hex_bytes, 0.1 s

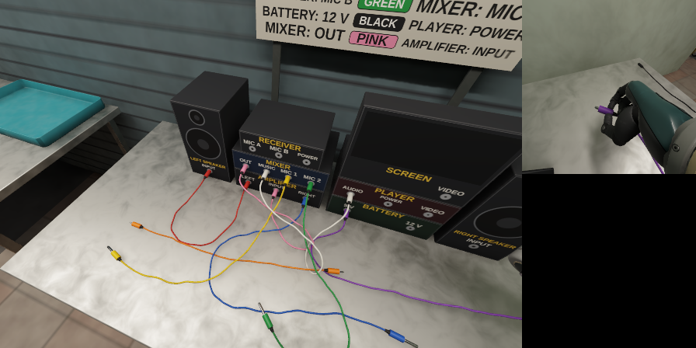R 634 555 117, 47 85 23, 44 0 -90, 2, tips 17 34 106, 19 58 108, 7 45 63, -10 43 56, -22 41 51. Base. Camera 652, 0 74 67, 100 0 0

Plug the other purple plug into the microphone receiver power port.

8057F280C800800800FED80080080080080080080080080080080080080080080077C8357BE
